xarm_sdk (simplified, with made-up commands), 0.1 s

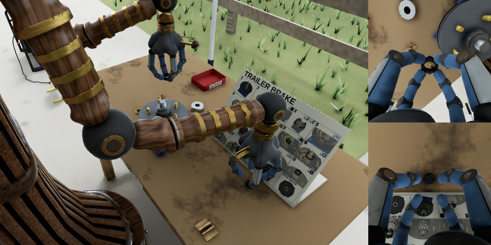R 545 -468 64, 0 0 -100, 71 70 0, 53, tips 0 -36 178, 36 0 179, 0 37 178, -37 0 179. L 528 -3 220, 0 1 -100, -20 -98 -1, 32, tips 0 26 179, 26 0 178, 0 -25 179, -26 0 178. Base. Camera 22 -794 797, 45 60 -66, 81 -59 0
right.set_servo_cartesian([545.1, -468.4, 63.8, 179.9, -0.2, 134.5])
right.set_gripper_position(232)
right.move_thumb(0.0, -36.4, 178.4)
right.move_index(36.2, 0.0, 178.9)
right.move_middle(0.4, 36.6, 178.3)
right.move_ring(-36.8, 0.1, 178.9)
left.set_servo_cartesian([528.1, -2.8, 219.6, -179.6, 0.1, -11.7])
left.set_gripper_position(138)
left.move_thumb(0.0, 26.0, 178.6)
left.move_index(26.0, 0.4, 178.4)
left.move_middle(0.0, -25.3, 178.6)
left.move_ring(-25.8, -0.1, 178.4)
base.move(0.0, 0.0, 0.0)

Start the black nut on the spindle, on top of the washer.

right.set_servo_cartesian([545.2, -468.4, 63.7, 179.9, -0.1, 134.5])
right.set_gripper_position(233)
right.move_index(36.3, 0.0, 178.9)
right.move_ring(-36.2, 0.1, 178.9)
left.set_servo_cartesian([507.6, -26.2, 220.1, -179.5, 0.1, -3.2])
left.set_gripper_position(73)
left.move_thumb(0.0, 13.7, 172.7)
left.move_index(9.1, -1.5, 169.5)
left.move_middle(1.9, -8.3, 169.7)
left.move_ring(-8.8, 1.6, 170.4)
base.move(0.0, -0.1, 0.0)
